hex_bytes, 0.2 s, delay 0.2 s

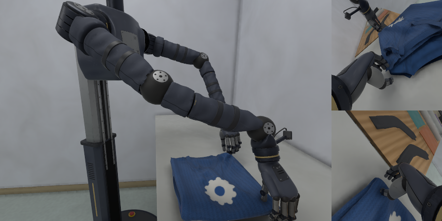R 296 381 415, -9 97 23, 35 24 -90, 37, tips 15 21 124, 21 73 125, 4 72 125, -12 70 121, -28 73 109. L 289 387 774, 2 99 -14, -10 14 99, 35, tips 15 -22 124, 21 -72 125, 4 -71 125, -13 -69 121, -28 -72 110. Base. Camera 447, 0 23 97, 100 2 0

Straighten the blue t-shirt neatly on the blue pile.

7FD8287F5800800800A2F80080080080080080080080080080080080080080080080081D7FF800800800AAF800800800800800800800800800800800800800800800800800800
